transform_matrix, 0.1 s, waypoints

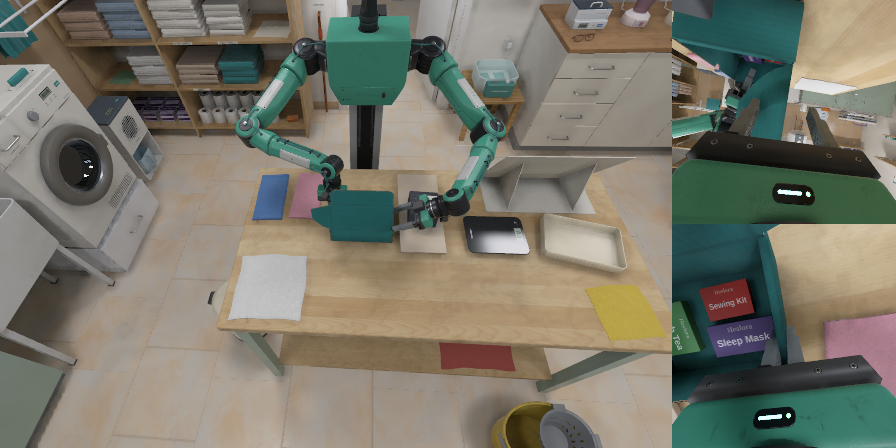R 624 -118 927, 26 0 -97, -1 -100 0, 9. L 725 116 1033, -1 -87 -49, 100 -1 0, 68. Base. Camera 1433 0 1988, -58 -8 -81, -7 100 -5
right matrix: 0.966 -0.006 0.259 0.624 -0.006 -1.000 -0.002 -0.118 0.259 0.001 -0.966 0.927; gripper: 0.009
left matrix: 0.002 1.000 -0.007 0.725 0.487 -0.008 -0.874 0.116 -0.874 -0.002 -0.487 1.033; gripper: 0.068
base: 0.000 0.000 0.000

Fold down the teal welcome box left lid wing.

right matrix: 0.968 0.000 0.252 0.623 0.000 -1.000 -0.002 -0.119 0.252 0.002 -0.968 0.923; gripper: 0.000
left matrix: -0.001 1.000 -0.002 0.726 0.497 -0.001 -0.868 0.101 -0.868 -0.002 -0.497 1.033; gripper: 0.062
